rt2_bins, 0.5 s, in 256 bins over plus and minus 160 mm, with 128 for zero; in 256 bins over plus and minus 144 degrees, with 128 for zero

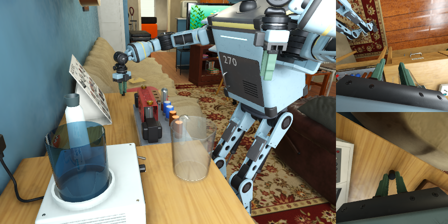R 515 -536 30, 0 0 -100, -89 -45 0, 19. L 331 361 333, 0 0 -100, 57 82 0, 38. Base. Camera 869 819 496, -41 -82 -40, -90 44 1

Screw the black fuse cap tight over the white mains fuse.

0 118 184 154 128 128 161 229 128 128 128 128 128 128 167 128 128 128
